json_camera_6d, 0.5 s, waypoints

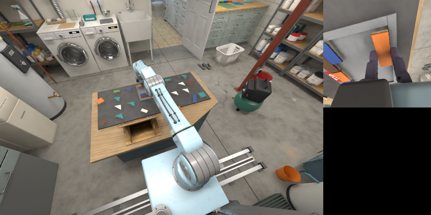R -169 -194 1023, -3 53 84, -32 -81 50, 24. Base. Camera 745, 0 -60 -80
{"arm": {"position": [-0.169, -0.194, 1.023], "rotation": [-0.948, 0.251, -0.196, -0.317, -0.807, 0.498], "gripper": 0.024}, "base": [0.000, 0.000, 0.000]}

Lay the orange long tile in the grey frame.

{"arm": {"position": [-0.172, -0.189, 1.032], "rotation": [-0.948, 0.250, -0.196, -0.316, -0.807, 0.498], "gripper": 0.018}, "base": [0.000, 0.000, 0.000]}
